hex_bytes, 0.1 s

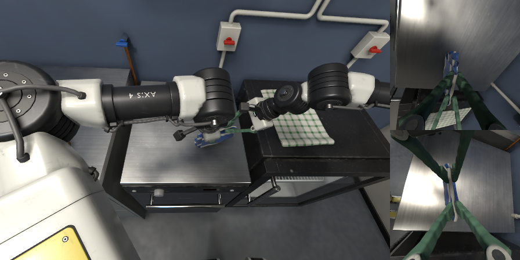R 168 543 370, -49 86 16, -27 -33 90, 3. L 84 543 345, 11 92 37, -27 -33 90, 3. Camera 1498, 6 84 55, 100 -7 0

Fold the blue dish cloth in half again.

7EC7AD8297BF8067E9FFF8087B38237C37F9809FFF
